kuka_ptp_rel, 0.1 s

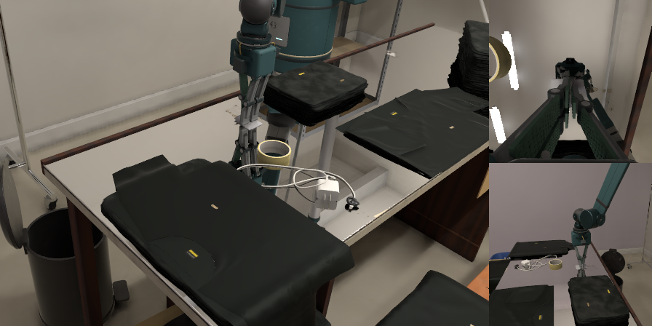R joints -32 45 151 0 90 33, 689 419 773, 0 0 -100, 0 -100 0, 2. Torso joints 187. Camera 1619 1313 1471, -60 -58 -55, -72 69 7

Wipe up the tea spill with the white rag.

PTP_REL {A1 -0.06, A2 0.07, A3 -0.33, A4 -0.01, A5 0.00, A6 0.06}
GRIP(0.0)
